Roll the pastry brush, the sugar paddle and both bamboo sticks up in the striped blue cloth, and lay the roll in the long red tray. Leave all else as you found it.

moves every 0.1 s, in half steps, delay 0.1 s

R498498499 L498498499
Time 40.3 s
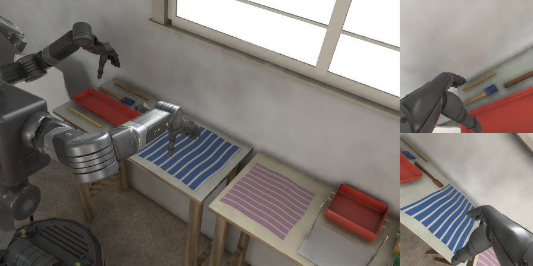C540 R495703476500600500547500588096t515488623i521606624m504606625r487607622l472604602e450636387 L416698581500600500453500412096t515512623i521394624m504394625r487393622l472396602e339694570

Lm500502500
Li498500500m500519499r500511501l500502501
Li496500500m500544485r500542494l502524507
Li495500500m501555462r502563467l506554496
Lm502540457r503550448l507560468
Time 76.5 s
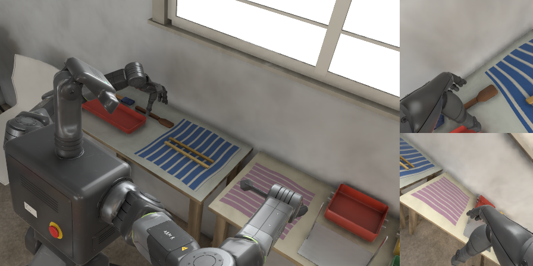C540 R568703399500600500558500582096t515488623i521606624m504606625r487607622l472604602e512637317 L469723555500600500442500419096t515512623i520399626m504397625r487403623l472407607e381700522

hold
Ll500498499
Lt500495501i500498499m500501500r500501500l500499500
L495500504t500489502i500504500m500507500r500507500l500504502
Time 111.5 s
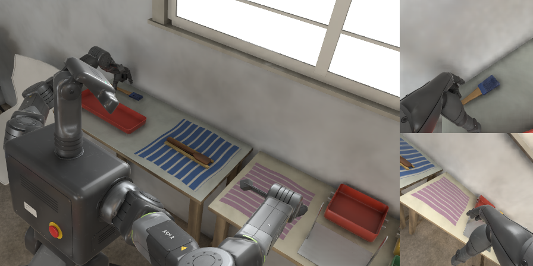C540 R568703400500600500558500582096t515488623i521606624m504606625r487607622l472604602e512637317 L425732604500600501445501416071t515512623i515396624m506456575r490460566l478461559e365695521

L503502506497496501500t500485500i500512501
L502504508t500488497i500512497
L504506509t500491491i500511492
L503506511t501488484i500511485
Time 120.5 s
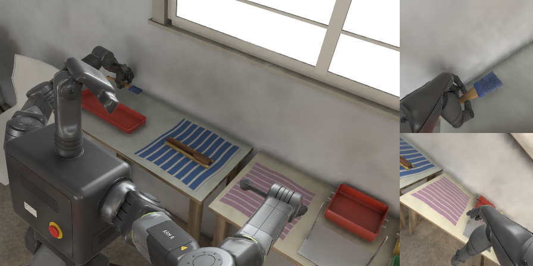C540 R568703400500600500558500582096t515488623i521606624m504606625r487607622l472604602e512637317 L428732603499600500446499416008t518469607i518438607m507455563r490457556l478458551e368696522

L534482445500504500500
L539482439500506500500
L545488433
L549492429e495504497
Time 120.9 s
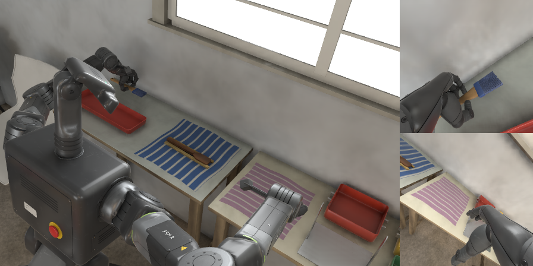C540 R568703400500600500558500582096t515488623i521606624m504606625r487607622l472604602e512637317 L435729593500600500444500417008t518469607i518438607m507455563r490457556l478458551e365697521

L552496428498500499500e503504499
L553494431e509504500
L553496431e515508501
L553498431
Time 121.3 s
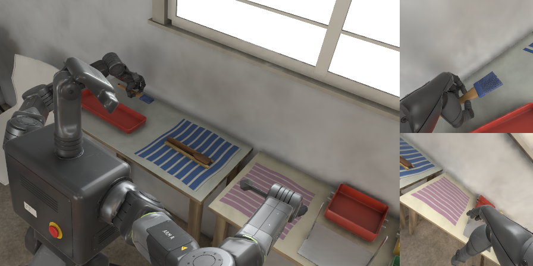C540 R568703400500600500558500582096t515488623i521606624m504606625r487607622l472604602e512637317 L445728579500600500443500418008t518469607i518438607m507455563r490457556l478458551e365698520

L554498429
L553498431
L553498431
L553498431
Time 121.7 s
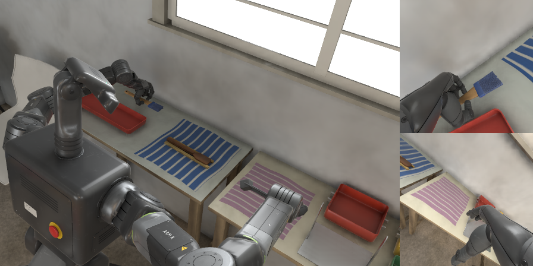C540 R568703400500600500558500582096t515488623i521606624m504606625r487607622l472604602e512637317 L456728566500600500443500418008t518469607i518438607m507455563r490457556l478458551e369700521

L553498431
L554498432
L553496431e546504502
L553496431e551502502
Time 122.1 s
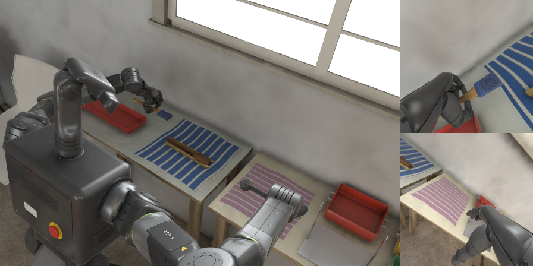C540 R568703399500600500558500582096t515488623i521606624m504606625r487607622l472604602e512637317 L467728552500600500443500418008t518469607i518438607m507455563r490457556l478458551e377703521

L553496431e553504499
L555498430e559508495
L553496431e561506492
L553496431e562504490
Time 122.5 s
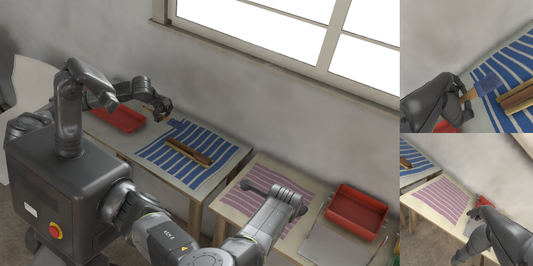C540 R568703399500600500558500582096t515488623i521606624m504606625r487607622l472604602e512637317 L478727538500600500443500418008t518469607i518438607m507455563r490457556l478458551e388703521

L553494431
L552496432t501497498i500504499
L552498432
L552500432
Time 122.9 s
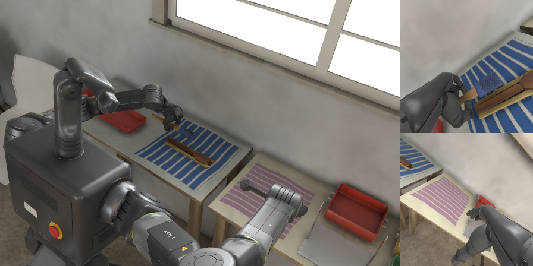C540 R568703399500600500558500582096t515488623i521606624m504606625r487607622l472604602e512637317 L489727525500600499443499418008t518469607i518438607m507455563r490457556l478458551e401704518

L553502435
L551504443
L546510452e554498479
L538516462
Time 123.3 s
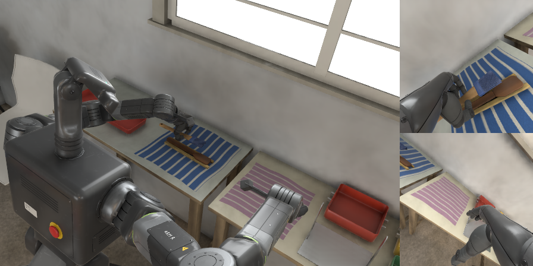C540 R568703399500600500558500582096t515488623i521606624m504606625r487607622l472604602e512636317 L500728512500600499443499418008t519469606i518438608m507455563r490457556l478458551e414705514

L527520476
L515522488
L505522496
L498518499
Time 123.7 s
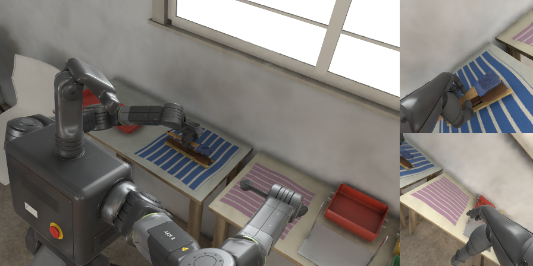C540 R568703399500600500558500582096t515488623i521606624m504606625r487607622l472604602e511637317 L506732507500600499443499418008t519469606i518438608m507455563r490457556l478458551e420706511

hold
L497502501
hold
hold
hold
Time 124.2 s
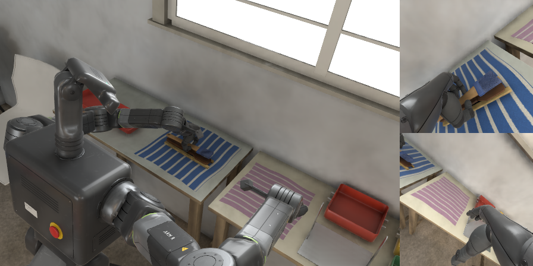C540 R568703399500600500558500582096t515488623i521606624m504606625r487607622l472604602e511637317 L506735507500600499443499418008t519469606i518438608m507455563r490457556l478458551e419708510

hold
hold
L497496501
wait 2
Lt499497498i501505497
hold
L496500500500502500500
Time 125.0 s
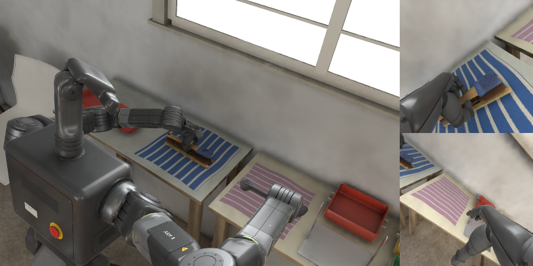C540 R568703399500600500558500582096t515488623i521606624m504606625r487607622l472604602e511637317 L506734507500600499443499418008t518469606i518438608m507455563r490457556l478458551e419708510

L496504498500504500500
L495508497500508500500
L495508497500508500500
L496506500500508500500
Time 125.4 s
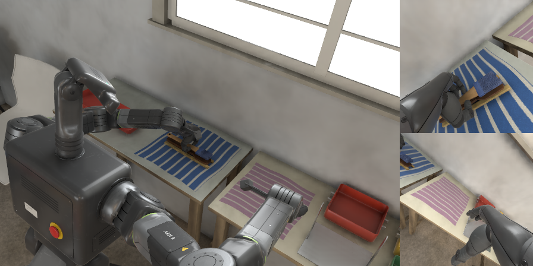C540 R568703399500600500558500582096t515488623i521606624m504606625r487607622l472604602e511637317 L506736507500600500440499420008t518469606i518438607m507455563r490457556l478458551e418708511

hold
hold
hold
L497500501
L497502501
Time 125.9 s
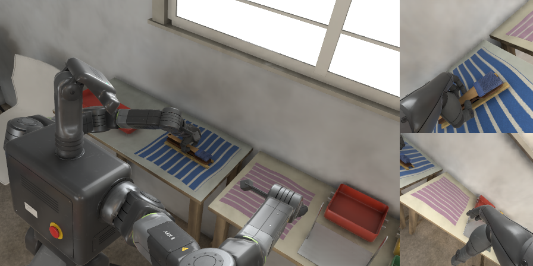C540 R568703399500600500558500582096t515488623i521606624m504606625r487607622l472604602e511637317 L506736506500600499438499422008t518469606i518438607m507455563r490457556l478458551e417709511

L498504499
L498504499
L499504497
L498502499
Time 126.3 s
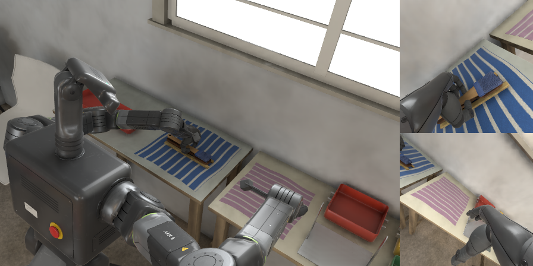C540 R568703399500600500558500582096t515488623i521606624m504606625r487607622l472604602e511637317 L506738506500600499438499422008t518469606i518438607m507455563r490457556l478458551e417709511

L498502499501498498500
L498502499
L498502499
hold
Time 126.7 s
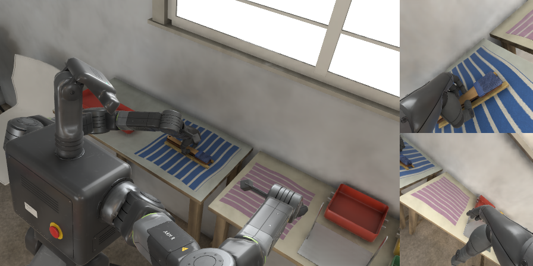C540 R568703399500600500558500582096t515488623i521606624m504606625r487607622l472604602e511637317 L506739506500600500439500421008t518469606i518438607m507455563r490457556l478458551e417710511

hold
L497500501
hold
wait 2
Lt499499499i500503499
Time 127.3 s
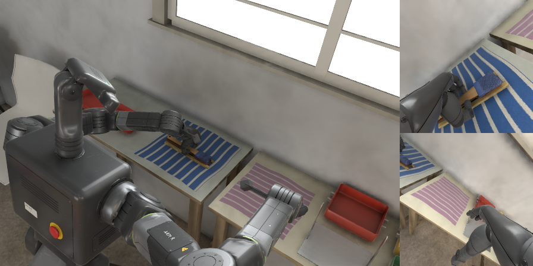C540 R568703399500600500558500582096t515488623i521606624m504606625r487607622l472604602e511637317 L506739506500600500439500421008t518469606i518438607m507455563r490457556l478458551e417710510

Lt500500501i500501500
Lt500501500i500499500
Lt500502500i500498500
Lt500503500i500498500
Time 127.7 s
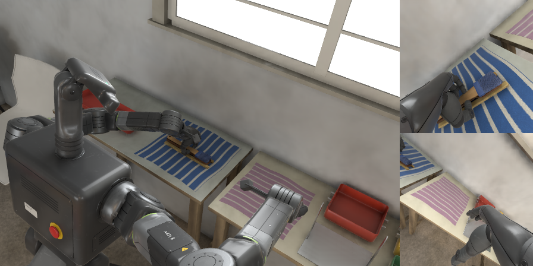C540 R568703399500600500558500582096t515488623i521606624m504606625r487607622l472604602e511637317 L506739506500600500439500421010t518470607i518437607m507455563r490457556l478458551e417710510

Lt500503500i500497500
Lt499508501i499492500m500501504r500502504l500500502
L498498499m500502507r500501503l500501503
Lt499504500m500502507r500502507l501502506
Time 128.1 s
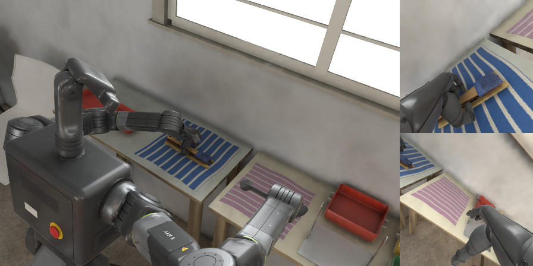C540 R568703399500600500558500582096t515488623i521606624m504606625r487607622l472604602e511637317 L506739506500600500439500421019t518476607i517431607m507455565r490458558l478459552e417710510

Lm500500506
Lm500500505r500500504l500500503
Lr500500502l500500502
Lr500500502l500500502
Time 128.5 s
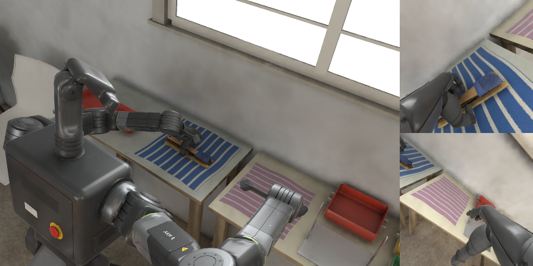C540 R568703399500600500558500582096t515488623i521606624m504606625r487607622l472604602e511637317 L506739506500600500439500421022t517479607i517428607m507457573r490459564l479460557e417710510

hold
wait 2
L497490501
L497482501
L498468499
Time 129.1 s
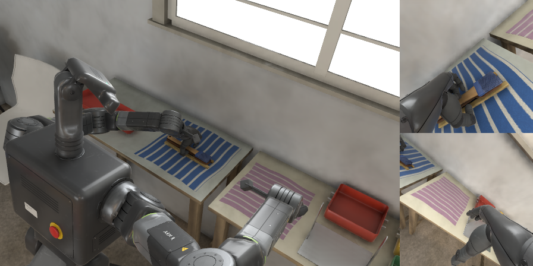C540 R568703399500600500558500582096t515488623i521606624m504606625r487607622l472604602e511637317 L506738506500600500439500421021t517479607i517428607m507457574r490459565l479460559e417710510

L498458499
L492446498l500501500e509470509
L483444498e499458520
L465452497497502496500e476460528
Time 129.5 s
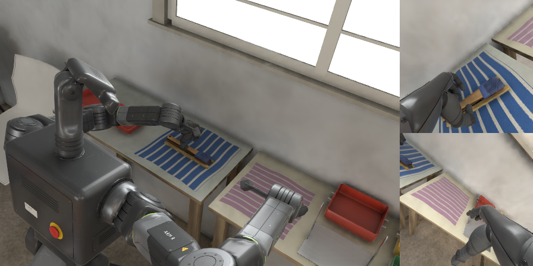C540 R568703399500600500558500582096t515488623i521606624m504606625r487607622l472604602e511637317 L505730506500600500439500421021t517479607i517428607m507457574r490459565l479461559e418707512

L446466496496502495500e454480528
L428478496495502493500e437500525
L419484495493502492500
L419488495492504494500
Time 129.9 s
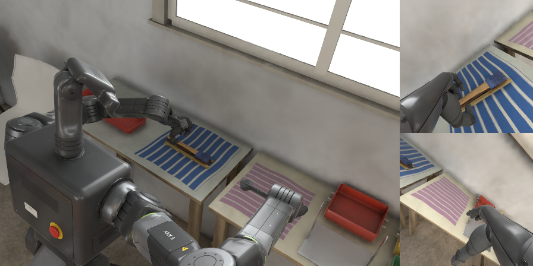C540 R568703399500600500558500582096t515488623i521606624m504606625r487607622l472604602e512637317 L494724505504600498438501422021t517479607i517428607m507457574r490459565l479461559e410702517

L423488495494504494500
L435492495496502495500
L447494497496502495500
L462494498
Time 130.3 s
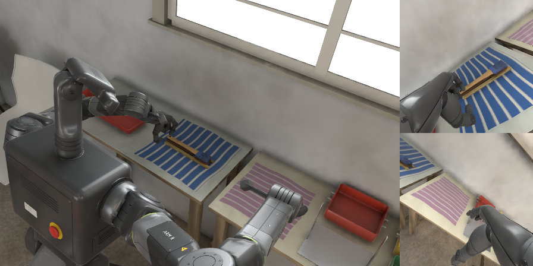C540 R568703399500600500558500582096t515488623i521606624m504606625r487607622l472604602e512637317 L481722504509599494436501423021t517479607i517428607m507457574r490459565l479461559e396704520

L475496500
L487498500498500499500
hold
hold
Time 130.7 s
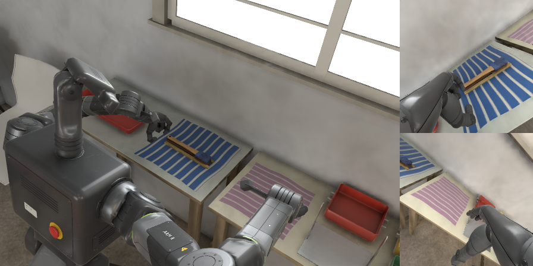C540 R568703399500600500558500582096t515488623i521606624m504606625r487607622l472604602e512637317 L477721503510599492436501423021t517479607i517428607m507457574r490459565l479461559e390705520

hold
Lt500501501i500499502m500500501
Lt501505508i499492511m499499512r500500503l501500501
Lt501516516i501480517m498488533r499500525l501502514
Lt501526515i502474513m498460546r497475551l499490538
Lt497527507i504480505m498441536r495448551l493458546
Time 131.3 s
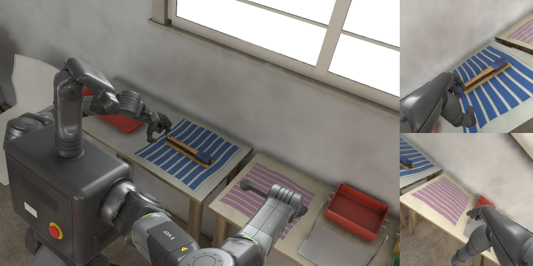C540 R568703399500600500558500582096t515488623i521606624m504606625r487607622l472604602e512637317 L477721503510599492436500423034t518485616i516417620m506456590r490461573l479463563e390705520

Lt499516501i504491501m500458517r498437527l492438528
Lt498507499i503495499m500477501r500458505l495450505
Lt499503499m500490499r502481498l499476494
Lr501494499l500490495
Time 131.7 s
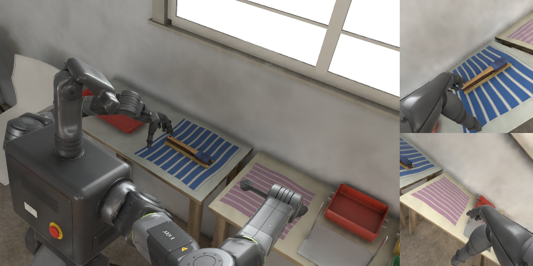C540 R568703399500600500558500582096t515488623i521606624m504606625r487607622l472604602e512637317 L477721503510599492436500423096t516511623i521397625m504401626r487399623l472405607e390705520

hold
hold
hold
hold
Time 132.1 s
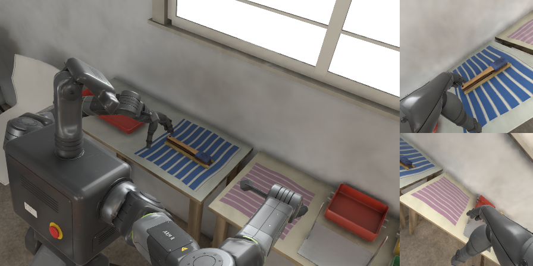C540 R568703399500600500558500582096t515488623i521606624m504606625r487607622l472604602e512637317 L477721503510599492436500423096t515512623i521395624m504394625r488394622l472396602e390705520

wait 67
R494500508t500503501i500497501m500496500r500496500l500497502 Lt500490501i500509501m500504500r500503500l500503502
R487502516t500509501i500491501m500491500r500491500l500493504 L496500500t500485501i500514501m500510500r500509500l500507504
R478506529502498501500t500512501i500489501m500488500r500488500l500491504 L494502499t500483501i500515501m500512500r500511500l501509505
R469506538t500512500i500488500m500488500r500488500l501491504 L491504500t500486500i500513500m500512500r500511500l501510504
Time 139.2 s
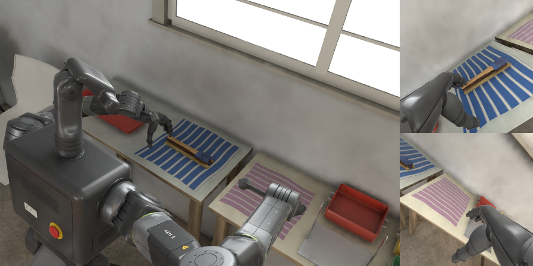C540 R567704401500600500558500582090t515494625i521598626m504600625r488600622l472599605e512636318 L476722503510599492436500423082t515501624i521406625m504401625r488400622l472400605e390705520

R458510553501498503500t500511500i500489500m500488500r500488500l501492503 L490506497t500486500i500513500m500512500r500511500l501509503
R451514562503498504500t500512500i500489500m500488500r500488500l500491502 L489506499t500489500i500511500m500512500r500511500l500509502
R445518570t500513500i500489500m500488500r500488500l500492501 L489508499t500495500i500505500m500512500r500511500l500509501
R441518573504498502500t500505500i500499500m500499500r500495500l500494500e536474548 L489508499499502497500t500497500i500503500m500505500r500510500
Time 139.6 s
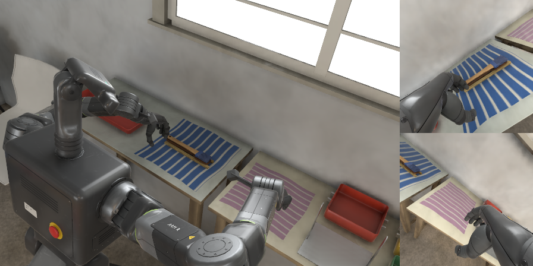C540 R558706412498600501557500582060t515509624i521584626m504584625r488584622l473587609e516633322 L475723503510599492436501423051t515485624i521421625m504417625r488414622l473413609e388706520

R437518575503498504500t501517498i500492499m500496499r500496500l500494500e540478553 L488508496m500505500r500505500l500505500
R437516575504498505500t500501500i500496500m500496500r500497500e549494553 L488508498t500492500i500505500m500501500r500503500l500504500
R440516575504498505500t500501500l500497500 L489508499t500500501i500501500m500502500l500502500
R440514575505498503500t500508499i500495500m500497500 L491508500t501492499i500505499m500503499l500501500
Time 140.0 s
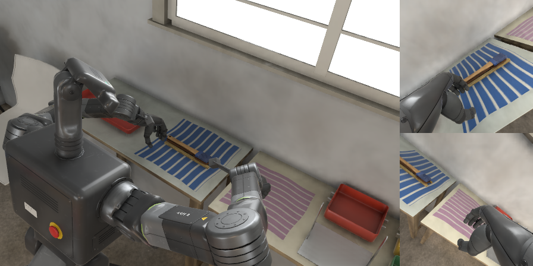C540 R546710427495600503555500583043t515520624i521577625m504578625r488578622l472580609e524629333 L473725503511599492435501424042t515480624i521425625m504422625r488422622l473420609e385707519

R440516575t500499500i500499500m500499500 L492510498500502500500t500503500i500498500m500501500
R442516576504498502500i500501500e558512578 L492510498
R442514576504498505500e546494592 L492510498
R439512576504498505500 L493512501
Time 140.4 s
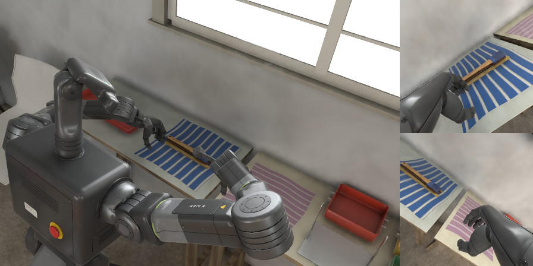C540 R535714441494600504554500584043t515519624i521576625m504577625r488577622l473579609e536633346 L472727502511599492435501424043t515482624i521424625m504423625r488422622l473421609e383708519

R439512576504498505500 L496512500
R440514575 L496512500
R440516575504498505500 L498510499
R440518575505496503500e519518605 L498512499
